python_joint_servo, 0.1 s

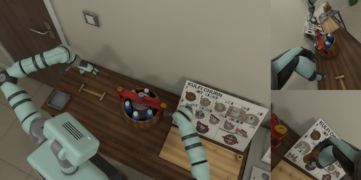R joints 84 68 -58 102 93 -87 75, 590 -215 229, 0 0 -100, 99 10 0, 18, tips 13 22 104, 19 53 105, 3 52 105. L joints 84 102 -58 112 144 -74 -2, 449 295 293, 0 1 -100, -58 81 0, 46, tips 13 -10 105, 17 -68 105, 3 -69 105. Torso joints 213. Base. Camera 64 -359 1352, 38 33 -86, 61 -79 -4
right.servo_j([1.465, 1.184, -1.006, 1.773, 1.629, -1.523, 1.300])
right.gripper.move(0.018)
right.move_thumb(0.013, 0.022, 0.104)
right.move_index(0.019, 0.053, 0.105)
right.move_middle(0.003, 0.052, 0.105)
left.servo_j([1.471, 1.773, -1.015, 1.962, 2.512, -1.290, -0.040])
left.gripper.move(0.046)
left.move_thumb(0.013, -0.010, 0.105)
left.move_index(0.017, -0.068, 0.105)
left.move_middle(0.003, -0.069, 0.105)
torso.move(0.213)
base.move(0.000, 0.000, 0.000)

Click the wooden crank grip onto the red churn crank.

right.servo_j([1.556, 1.102, -1.017, 1.765, 1.686, -1.592, 1.334])
right.gripper.move(0.003)
right.move_thumb(0.015, 0.041, 0.098)
right.move_index(0.017, 0.040, 0.101)
right.move_middle(0.003, 0.047, 0.102)
left.servo_j([1.470, 1.774, -1.015, 1.963, 2.513, -1.289, -0.042])
left.move_thumb(0.014, -0.011, 0.105)
